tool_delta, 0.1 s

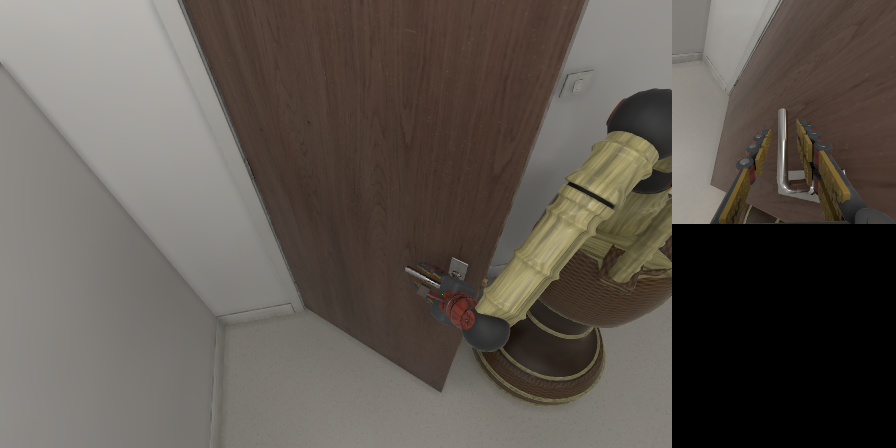R 122 865 484, -24 63 74, 44 -61 66, 38. Camera 1904, -9 79 61, 99 11 0

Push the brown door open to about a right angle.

R497499462517499500489
